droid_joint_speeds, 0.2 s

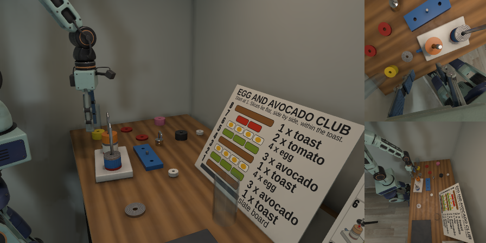R joints -6 6 -11 139 2 36 30, 325 -23 127, -1 0 -100, -59 -81 0, 68. Torso joints 405. Base. Camera -108 -864 452, 68 65 -34, 69 -73 1

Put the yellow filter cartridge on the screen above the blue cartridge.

[-0.53, 0.28, 0.24, -0.07, 0.07, -0.20, 1.44, 0.50, 0.000, 0.000, 0.000, 0.00]
